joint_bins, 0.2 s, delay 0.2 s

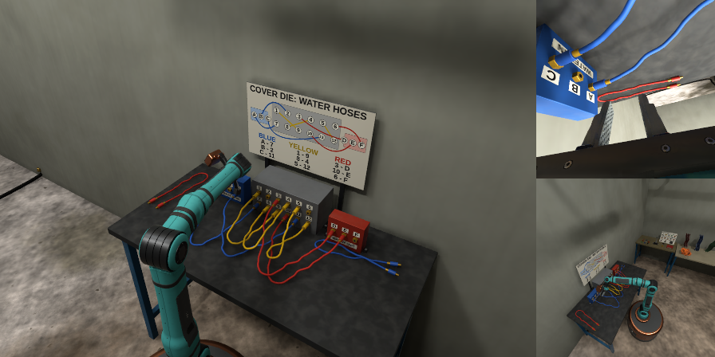R joints 7 -5 104 41 67 -78, 677 57 167, 34 56 -75, -86 51 -1, 36. Base. Camera -718 -495 1220, 80 19 -57, 22 -97 0

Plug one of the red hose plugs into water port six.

114 139 121 124 146 102 84 128 128 128
